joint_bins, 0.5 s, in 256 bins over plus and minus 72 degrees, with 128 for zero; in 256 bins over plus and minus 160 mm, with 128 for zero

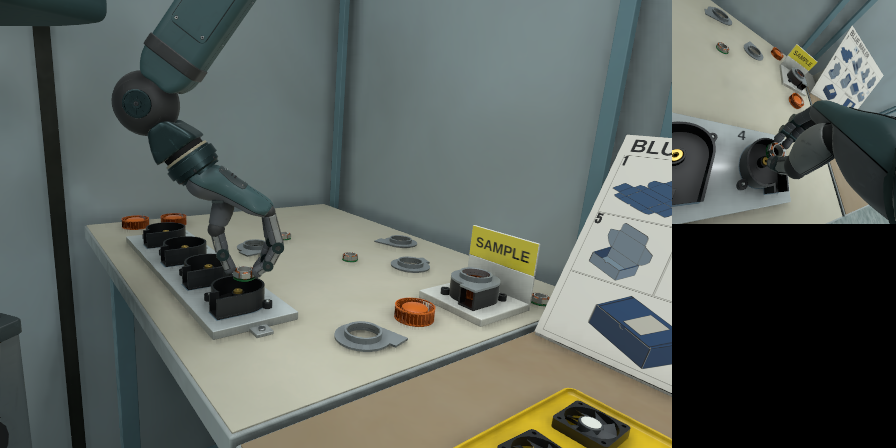R joints 66 77 138 -73 0, 188 -252 68, 1 -1 -100, 40 -92 1, 22, tips 16 28 124, 24 64 125, 6 65 125. Torso joints 916. Base. Camera -354 -562 286, 92 31 -24, 33 -94 5

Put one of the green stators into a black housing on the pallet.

129 133 126 125 128 19 127 126 129 128 129 128 128 129 128 128 128 128 128
